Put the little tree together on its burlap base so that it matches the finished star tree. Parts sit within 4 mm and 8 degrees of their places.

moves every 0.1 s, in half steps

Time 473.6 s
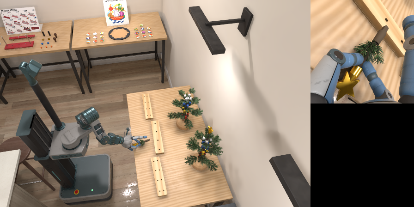C551 R463907475576563518524500403003t500490657i598500656m500511657r396500653e388804471

Rr501500500
R498496500r504500502
R490484501r501500501
R484468501498498498500t500509496r503500501e468480523
R484448499488490495500e449474542
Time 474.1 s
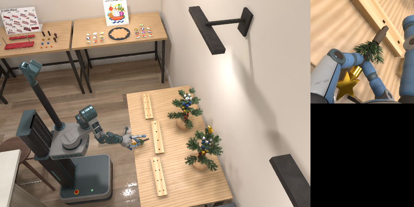C551 R461903475576562518525498403003t500489657i598500656m500511657r398500654e384802473

R490434499475480494500r499500499e448466553
R496434498461470491500r502500501
R502448498451464488500r504500502
R507458507447458486500r504500502
R509468513447458486500
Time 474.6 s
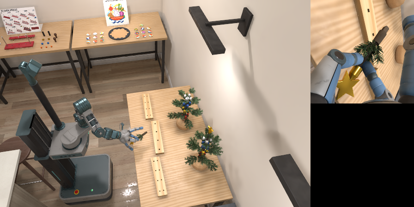C551 R460888476577562517550458424003t500490657i598500656m500511657r402500656e374795485

R513476517447458488500
R516480519445458489500
R518480521445458487500
R518484523447460486500
R520486524447460488500
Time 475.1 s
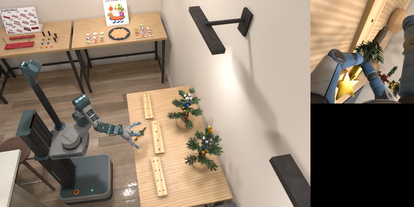C551 R465883481578561516563426477003t500489657i598500656m500511657r402500656e371794491

R520488526445460489500
R521486532445458489500
R521484538445458489500
R521486540445460489500
R526488544445460489500
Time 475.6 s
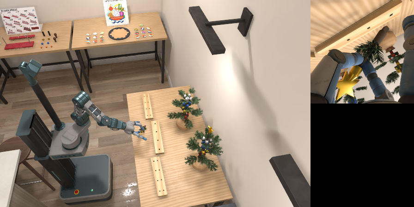C551 R471880491578561515551424540003t500489657i598500656m500511657r402500656e370793498

R528488546445460489500
R530488546445460489500
R532490542445460489500
R533494533445460491500
R534498525445460491500
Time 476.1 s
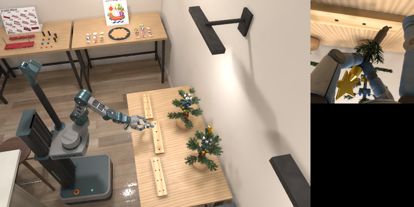C551 R479877501579560514520454587003t500489657i598500656m500511657r402500656e372794503

R534502519445460491500
R531510511447462490500
R531516505451464490500
R524516502461472493500
R518510502473480494500
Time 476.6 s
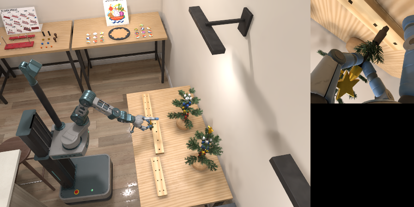C551 R487880504579560513488495599003t500489657i598500656m500511657r402500656e379797503

R508504501486490497500
R502502500
hold
hold
R510500501500498500500
R520500500
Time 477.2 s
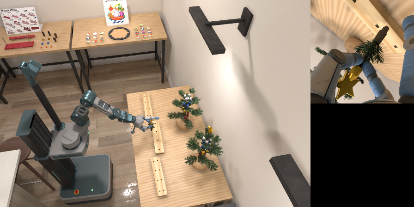C551 R488881504579560513485499599003t500489657i598500656m500511657r402500656e381798503

R530504499500498498500
R534506501500498498500
R534506503498496500500
R530506501498496500500
R522504500
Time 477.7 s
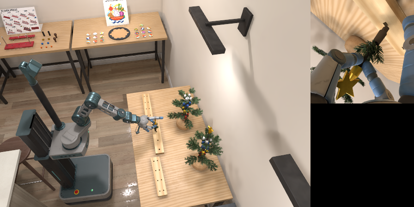C551 R497882505579560514482500598003t500489657i598500656m500511657r402500656e388801502

R514504501
R506500501
hold
hold
hold
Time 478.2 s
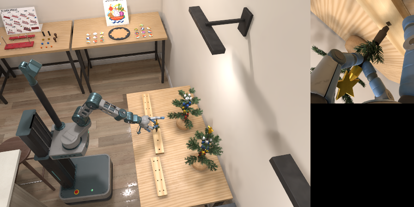C551 R499883505579560515482500598003t500489657i598500656m500511657r402500656e389802501

R498502498500498500500
R498504496
R498504494
R500504496
hold
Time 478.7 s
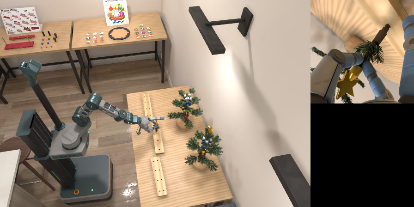C551 R498884504579560515481500598003t500489657i598500656m500511657r402500656e390802501

R500502500
hold
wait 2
R500502500
R500504500
R500506500
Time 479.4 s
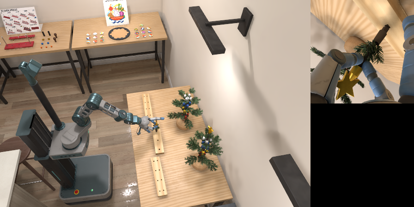C551 R498884504579560515481500598003t500489657i598500656m500511657r402500656e390802501

R500506500
R500506500
R498508500
R500508500
R500508500
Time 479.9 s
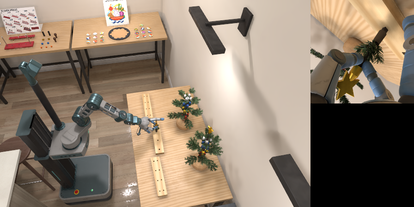C551 R498886504579560515481500598003t500490657i598500656m500511657r402500656e391803500

R500508500
R500508500t500510495m500485492r501500500e502510502
R500508500
R500508500
hold
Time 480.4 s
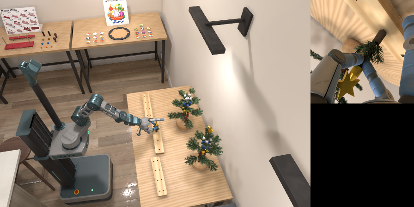C551 R498888504579560515481500598002t500490657i598500656m500511658r403500656e392804501

hold
hold
Rt500507496m500488493
Rt500502499m500496498
Rt500499500m500501500
Rt500497500m500503500
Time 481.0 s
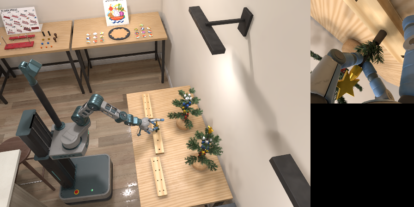C551 R498889504579560515481500598006t500488658i598500656m500513658r403500656e392804500

Rt500495500m500505500
Rt500492499i513500493m500507499r487500493
Rt500494500i518500489r485500492
Ri518500488m500503500r485500491
Ri514500489r486500490
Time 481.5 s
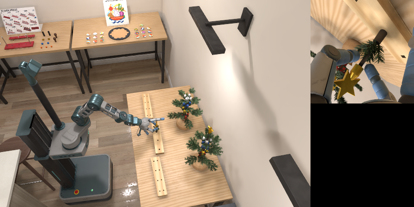C551 R498889504579560515481500598020t500481657i615500646m500519657r388500648e392804500

R496498498i510500492r487500490
R490492497i507500494r490500492
R482484496
R471480494i502500498
R465476495500496500500
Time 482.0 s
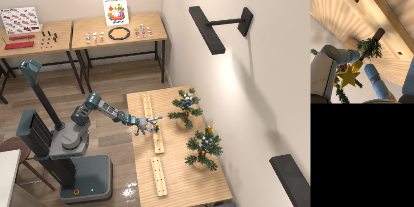C551 R493885503579560516481500598020t500481657i623500639m500519658r377500639e388802501

R465472493498492502500r499500499
R475472488497484506500
R487474483497478508500
R496476480495470510500
R498480478495466510500
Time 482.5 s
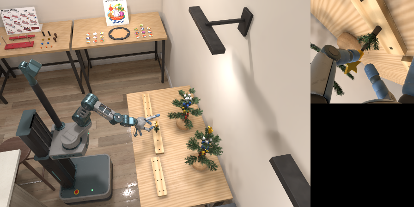C551 R488878500571565527462502593020t500481657i624500638m500519658r376500638e384798496

R500486480493464513500
R503492484493464513500
R507496489493464511500
R511498491493464511500
R519500492495464512500
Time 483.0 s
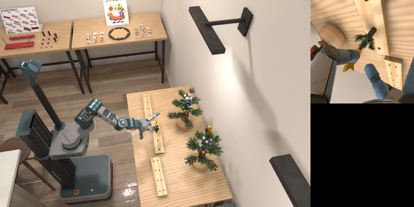C551 R489877497552574542435503576020t500481657i624500638m500519658r376500638e393801486

R526502494495464512500
R524502494497470510500
R518500497497478506500
R508500499498486502500
R502500502
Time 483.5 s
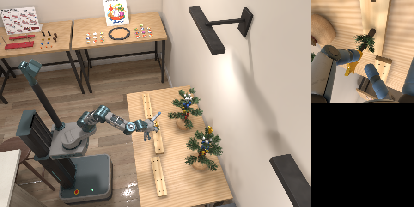C551 R494877496537579549420500560020t500481657i624500638m500519658r376500638e406807477

hold
hold
R509510509
R516520519502502502500
R518528523
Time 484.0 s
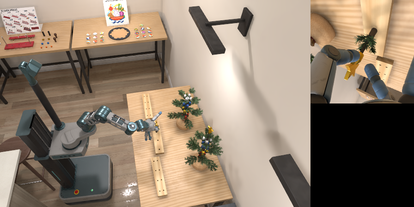C551 R496880499537579550420499561020t500481657i624500638m500519658r376500638e408809477

R518530521500500500500
R514530519
R511528517
R509520513
R509514509
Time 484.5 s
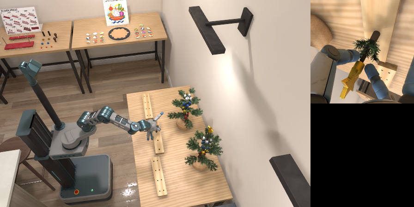C551 R499887503537579550420499560020t500481657i624500638m500519658r376500638e412812479

R506508505
R502506504
hold
hold
R502500500
hold
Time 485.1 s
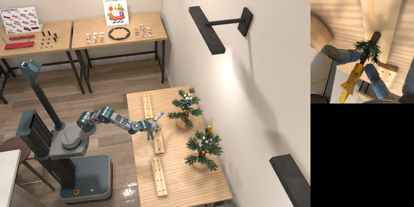C551 R500888504537579550420499560020t500481657i624500638m500519658r376500638e413813479

hold
R498500498
R498500496
hold
hold
hold
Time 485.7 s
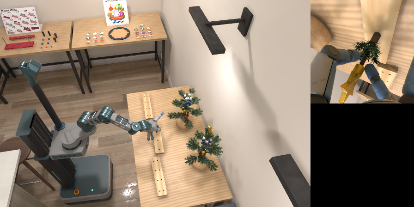C551 R499888504537579550420499560020t500481657i624500638m500519658r376500638e412813479

Rt500505500m500495500
hold
Rt500505500m500494500
Rt500505500m500494500
Rt500505500m500494500
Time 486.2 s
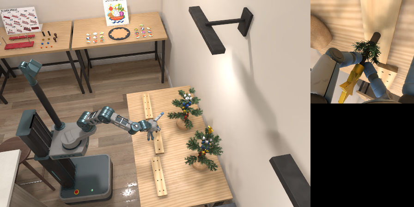C551 R499888504537579550420499560007t500487658i624500638m500513658r376500638e412813479

Rt500505500m500494500
Rt500502498m500496497
Rt500505496i497500503m500491494r504500504
Rt500508495i493500506m500486491r507500506
Rm500486492
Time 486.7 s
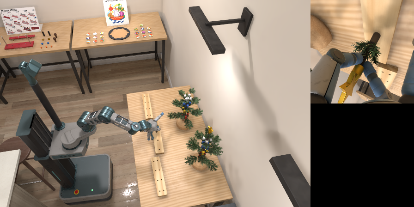C551 R499888504537579550420499560003t500489657i620500642m500511657r380500642e412813479

Rt500508496i493500505r507500505
Rt500505498i493500505m500491496r507500505
Rt500503499i493500505m500494497r507500505
Ri493500505r507500505
Rt500504498i493500505r507500505
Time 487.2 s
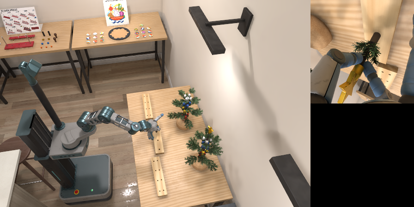C551 R499888504537579550420499560004t500488657i610500649m500511658r390500649e412813479

Ri493500504r507500504
R500496500
R500494500
R500490498
R500486498
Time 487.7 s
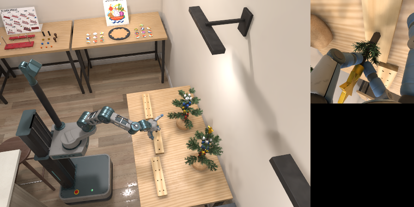C551 R499887503537579550420499560004t500489657i604500652m500511658r396500652e412813479

R500482498
R500478500
R500472500
R500468500
R500470500
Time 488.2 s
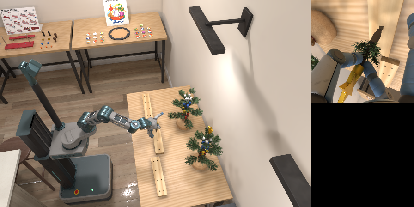C551 R499880503537579549420500560004t500489657i604500652m500511658r396500652e411811479

R500476498
R500486498
hold
hold
hold
R500480502500502500500
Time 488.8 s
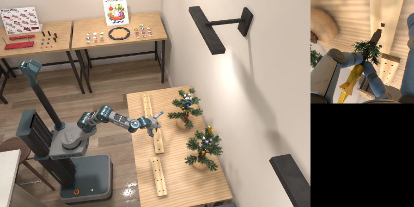C551 R499877503537579550420499560004t500489657i604500652m500511658r396500652e411810478

R498458504500508500500
R497432506500518500500m500492496
R495416508500530500500
R491406513500536500500t500505497i498500501m500491495r502500501
R486406519500536500500t500506497i496500502m500489494r504500502e440466551
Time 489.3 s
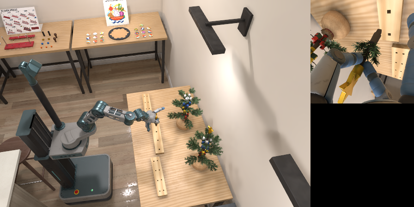C551 R499860505546578541434499575004t500489657i604500652m500511658r396500652e402801484

R484406519498538500500t500507496i495500503m500488493r505500503
R482406522498538500500t500508496m500487493
R478406524500538498500t500509495i497500502m500485491r503500502
R474406526500538498500r502500501
R466408527498536500500
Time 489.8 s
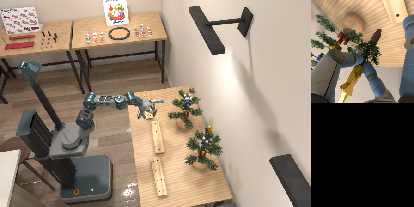C551 R493835510558578523464500593003t500489657i598500656m500511657r401500656e386794497

R462410525498532500500i499500500m500486492
R460410523500524500500
R460412523500514500500
R459414517
R457416514
